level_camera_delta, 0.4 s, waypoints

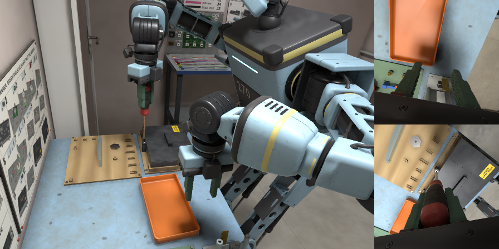R -96 359 778, 1 100 -3, 48 2 88, 29. L 71 440 478, 0 100 0, 96 0 28, 50. Base. Camera 1399, 4 48 88, 100 -9 0

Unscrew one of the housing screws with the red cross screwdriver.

R498503502500388502471 L500500500 B500500500
